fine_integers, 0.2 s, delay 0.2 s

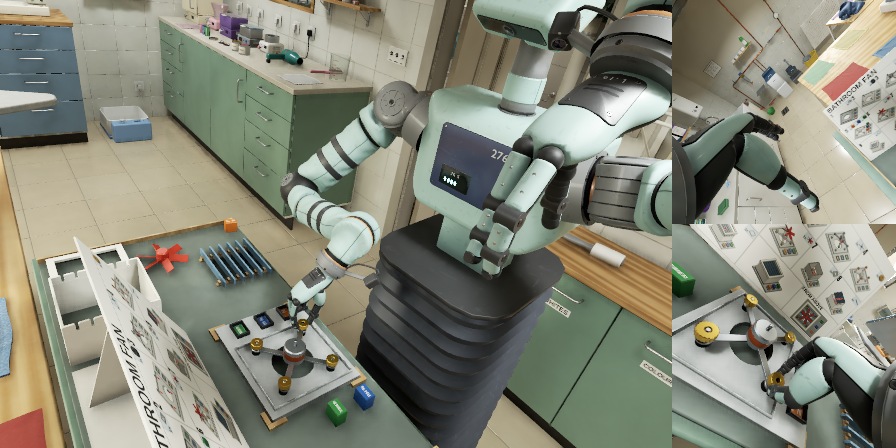R 363 -106 907, -1 1 -100, 98 -22 -1, 7, tips 13 26 104, 14 53 106, 5 38 53. L 512 268 1368, 0 0 -100, -100 0 0, 81, tips 13 10 103, 18 -89 104, 3 -90 105. Base. Camera 797 367 1512, -62 -60 -51, -75 65 14
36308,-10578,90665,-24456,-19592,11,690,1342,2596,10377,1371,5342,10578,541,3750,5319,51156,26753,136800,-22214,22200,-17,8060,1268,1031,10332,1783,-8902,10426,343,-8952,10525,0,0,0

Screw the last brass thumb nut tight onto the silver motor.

36098,-10538,90720,-25957,-17817,41,0,1571,4018,9916,1583,3593,9964,539,3754,5313,51075,26813,136816,-22204,22194,-21,8060,1268,1031,10332,1784,-8902,10426,343,-8952,10525,-2,-7,0
